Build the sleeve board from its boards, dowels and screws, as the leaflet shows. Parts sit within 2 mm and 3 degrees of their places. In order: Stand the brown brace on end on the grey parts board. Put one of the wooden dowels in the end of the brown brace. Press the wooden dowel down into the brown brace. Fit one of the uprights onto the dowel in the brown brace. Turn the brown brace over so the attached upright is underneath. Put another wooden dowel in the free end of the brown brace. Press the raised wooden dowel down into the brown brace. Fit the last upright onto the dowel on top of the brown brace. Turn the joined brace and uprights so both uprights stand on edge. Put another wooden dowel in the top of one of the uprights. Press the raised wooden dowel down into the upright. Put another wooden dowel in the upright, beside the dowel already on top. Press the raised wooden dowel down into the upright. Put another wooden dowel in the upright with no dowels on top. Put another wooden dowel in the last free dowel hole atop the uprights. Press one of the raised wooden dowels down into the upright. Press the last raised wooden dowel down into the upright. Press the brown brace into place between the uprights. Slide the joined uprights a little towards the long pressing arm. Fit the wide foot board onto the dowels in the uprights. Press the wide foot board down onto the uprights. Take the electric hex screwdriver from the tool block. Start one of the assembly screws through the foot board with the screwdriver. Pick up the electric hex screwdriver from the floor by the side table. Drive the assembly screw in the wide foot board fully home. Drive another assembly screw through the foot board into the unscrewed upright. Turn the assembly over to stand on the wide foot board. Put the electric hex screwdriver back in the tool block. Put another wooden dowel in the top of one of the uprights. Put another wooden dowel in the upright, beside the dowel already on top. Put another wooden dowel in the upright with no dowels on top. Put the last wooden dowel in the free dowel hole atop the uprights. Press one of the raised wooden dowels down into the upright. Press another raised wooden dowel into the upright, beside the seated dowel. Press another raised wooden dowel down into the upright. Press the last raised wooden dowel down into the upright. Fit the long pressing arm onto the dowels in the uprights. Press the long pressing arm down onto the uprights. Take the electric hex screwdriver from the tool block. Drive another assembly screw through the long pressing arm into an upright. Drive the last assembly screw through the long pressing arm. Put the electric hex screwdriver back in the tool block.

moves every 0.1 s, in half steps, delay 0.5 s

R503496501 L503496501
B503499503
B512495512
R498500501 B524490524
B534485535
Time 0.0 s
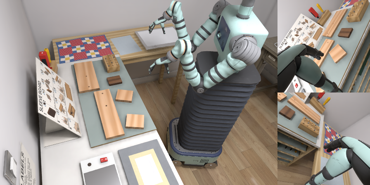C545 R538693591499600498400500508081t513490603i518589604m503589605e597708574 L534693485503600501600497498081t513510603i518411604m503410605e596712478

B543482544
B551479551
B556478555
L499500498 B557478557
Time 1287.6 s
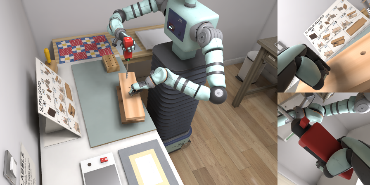C545 R489656475488507401599490488006t515533600i518554602m504549601e473670592 L497714458465594499587533536000t518463568i514460605m505463562e602686434

R504504495
hold
R501498502
hold
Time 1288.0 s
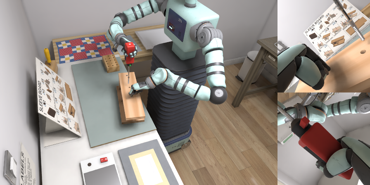C545 R491658469491507401599490491006t515533600i518554602m504549601e475672586 L497714458465594499587532536000t518463568i514460605m505463562e602686434

hold
hold
hold
hold
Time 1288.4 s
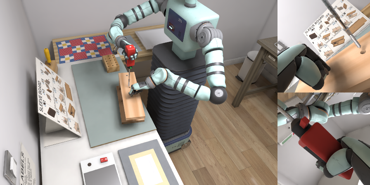C545 R492660467493506400599490492006t515533600i518554602m504549601e476673584 L497714458465594499587533536000t518463568i514460605m505463562e602686434

R500494507 L499496505
R501494509 L500496507
hold
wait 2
L501500502
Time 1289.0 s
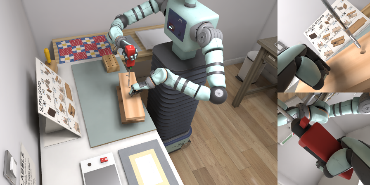C545 R491660468493507400599490492006t515533600i518554602m504549601e476673584 L497714458465594499587533536000t518463568i514460605m505463562e601686434

L501506502
L500514504
L500516504
L502520503
L501524502
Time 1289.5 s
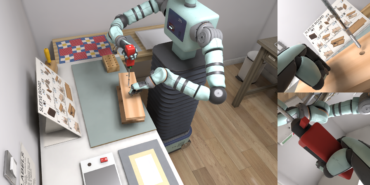C545 R491660468493507400599490492006t515533600i518554602m504549601e476673585 L497715459465594499587533536000t518463568i514460605m505463562e601686434

Li500500501
L498524501i500503499
Li500502499
L496524500i501503499
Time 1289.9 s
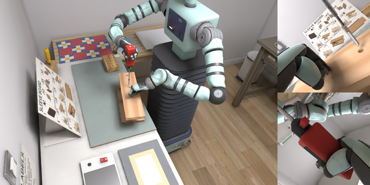C545 R492660468493506400599490492006t515533600i518554602m504549601e476673585 L497716459464593499587534536000t518463568i514459605m505463562e602688435

hold
L498524501
hold
L498522501
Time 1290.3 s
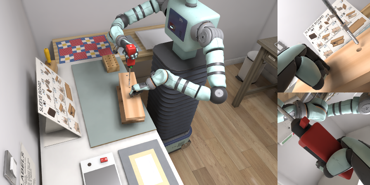C545 R492660468493506400599490492006t515533600i518554602m504549601e476673584 L498717459464593499587534536000t518463568i514457605m505463562e602688435

hold
L498520501i500502499
hold
L499518503
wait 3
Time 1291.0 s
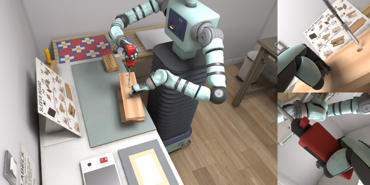C545 R492660468493506400599490492006t515533600i518554602m504549601e476673584 L497717459464593499587534536000t518463568i515459605m505463562e602688435

hold
R498498501
hold
R500498500
R501500502
R501502502
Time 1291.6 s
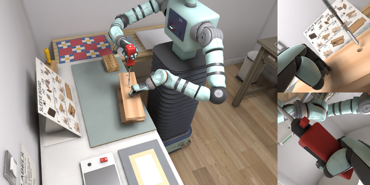C545 R492660468493506400599490492006t515533600i518554602m504549601e476673584 L497717459464593499587534536000t518463568i514459605m505463562e602688435

R502502499
R503502498
R502502499
R501500502
R501500502
hold
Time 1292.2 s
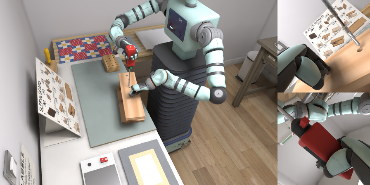C545 R492661468493506400599490492006t515533600i518554602m504549601e476674584 L497717459464593499587534536000t518463568i514459605m505463562e602688435

R500498500
hold
hold
hold
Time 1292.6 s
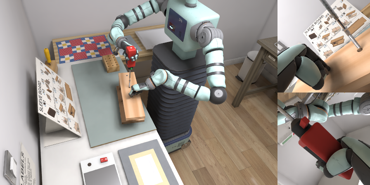C545 R493662468493506400599490492006t515533600i518554602m504549601e476674584 L497717459464593499587534536000t518463568i514459605m505463562e602688435

Li500501499
Li500500499
R497498499
hold
Li500499500
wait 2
Li500498500
R498498501
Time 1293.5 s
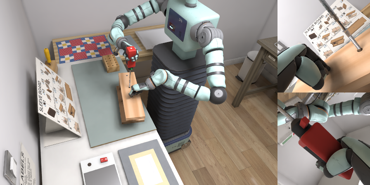C545 R492662467493506400599490492006t515533600i518554602m504549601e477674584 L497717459464593499587534536000t518463568i514459605m505463562e602688435

R497498499
R497500499 Li499498500
L498518501
R498502501 Li499497500
R498502501
R498502501
R497502499
R497502499 Li499496500
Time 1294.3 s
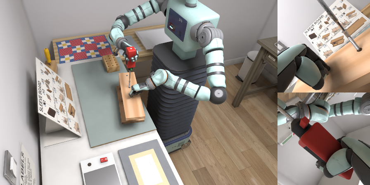C545 R492662467493506400599490492006t515533600i518554602m504549601e477675584 L497717459464593499587534536000t518463568i514459605m505463562e602688435

R498502501
R498504501
R497504502i498481493m500499500
R497502502 Li499496501
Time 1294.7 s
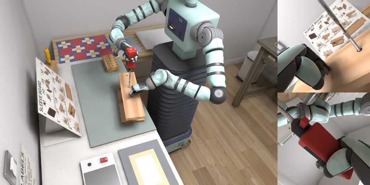C545 R492663467493506400599490492006t515533600i518554602m504549601e477675583 L497717459464593499587534536000t518463568i514458605m505463562e602688435

R496502500
R497504499502500499500
Li499496501
R497502499
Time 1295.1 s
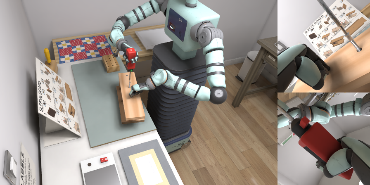C545 R493665467493506400599490492006t515533600i518554602m504549601e477676584 L497717459464593499587534536000t518463568i514458605m505463562e602688435

R497504499
R497498499502500499500 L497520499
R497498499500500500500
R497498499 L496520500
